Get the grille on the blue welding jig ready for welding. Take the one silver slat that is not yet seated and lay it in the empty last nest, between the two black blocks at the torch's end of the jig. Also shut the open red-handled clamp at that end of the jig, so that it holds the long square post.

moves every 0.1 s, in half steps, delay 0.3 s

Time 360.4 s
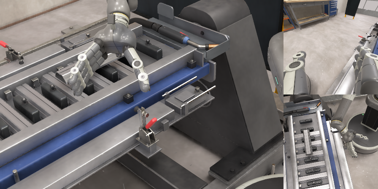C534 R467660506488547412401501514152t500408676i530590678m500590678r470590678e540554553

hold
Ri500503499r500503499
Ri500513494r500513494
Ri500520490r500520490
Ri500527483r500527483
Ri500521485r500521485
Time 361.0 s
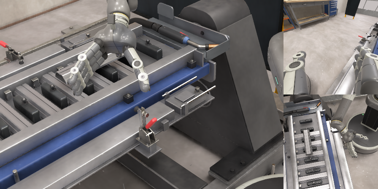C534 R467660506488547412401501514152t500408676i530592678m500590678r470592678e540554553

Ri500513490r500513490
Ri500507494r500507494
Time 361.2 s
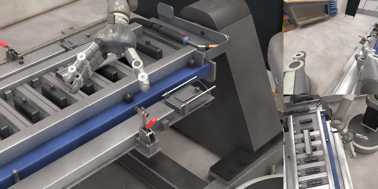C534 R467660506488547412401501514152t500408676i530606671m500590678r470606671e540554553

hold
Rt500501500m500499500
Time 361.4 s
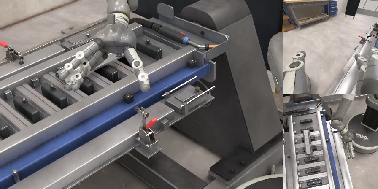C534 R467660506488547412401501514152t500407676i530620661m500590678r470620661e540554553

R499504520502504502500t500509500m500491500
R497510554506508502500t500512500m500488500
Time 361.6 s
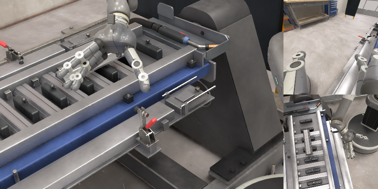C534 R467660506488547412401501514152t500407676i530624658m500590678r470624658e540554553

R495514584508514504500t500511499m500489499
R492518601508516504500t500509499m500490499
